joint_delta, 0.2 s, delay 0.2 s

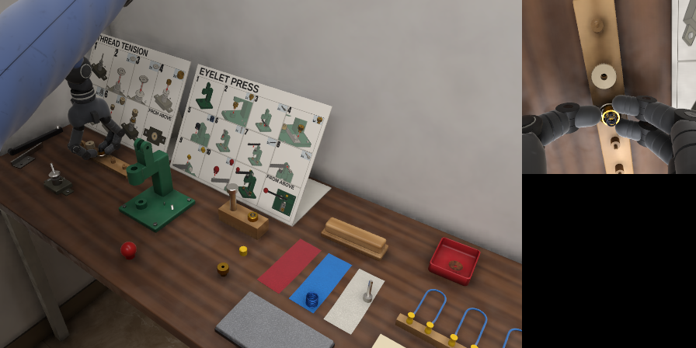R joints 109 -17 -123 82 -55 21 -159, 690 324 25, 4 -1 -100, 98 -17 4, 14, tips 0 -20 159, 15 13 161, -15 19 161. Torso joints 633. Base. Camera 103 -750 763, 63 51 -58, 63 -78 0

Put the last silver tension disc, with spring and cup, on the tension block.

R499500499501500499500511t500495500i500505500m500505500 B500500500
